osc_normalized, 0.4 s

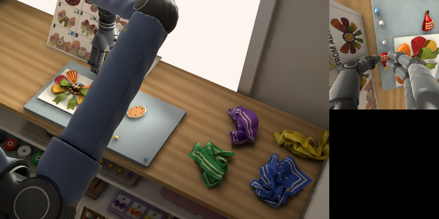R 795 49 59, -17 -4 -98, -98 15 17, 17, tips 0 -21 177, 15 19 179, -15 16 178. Camera -436 -730 1416, 63 27 -73, 47 -88 8

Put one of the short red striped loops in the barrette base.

[-0.039, 0.001, 0.149, 0.000, 0.000, 0.000, 0.97, 0.000, 0.000, 0.000, 0.000, 0.000, 0.000, 0.000, 0.000, 0.000]
